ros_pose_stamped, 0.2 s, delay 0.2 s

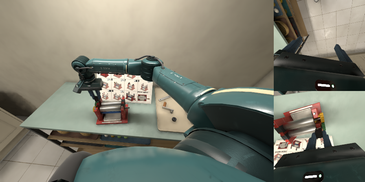R 541 -29 165, 0 0 -100, 48 88 0, 22. L 275 419 253, 0 0 -100, -50 87 0, 110. Base. Head -31 43. Camera 100 -43 562, 62 -38 -69, -52 -86 0
right_pose: {position: {x: 0.5410, y: -0.0288, z: 0.1646}, orientation: {x: 0.246, y: 0.969, z: 0.000, w: 0.001}}
right_gripper: {position: 0.0223}
left_pose: {position: {x: 0.2747, y: 0.4194, z: 0.2529}, orientation: {x: -0.259, y: 0.966, z: -0.001, w: 0.002}}
left_gripper: {position: 0.1100}
base: {forward: 0.0000, left: 0.0000, turn_left: 0.000}
head: {pan: -0.542, tilt: 0.755}

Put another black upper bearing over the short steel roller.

right_pose: {position: {x: 0.5407, y: -0.0294, z: 0.1538}, orientation: {x: 0.242, y: 0.970, z: 0.000, w: 0.001}}
right_gripper: {position: 0.0003}
left_pose: {position: {x: 0.2744, y: 0.4193, z: 0.2529}, orientation: {x: -0.259, y: 0.966, z: -0.001, w: 0.001}}
base: {forward: 0.0001, left: 0.0000, turn_left: 0.000}
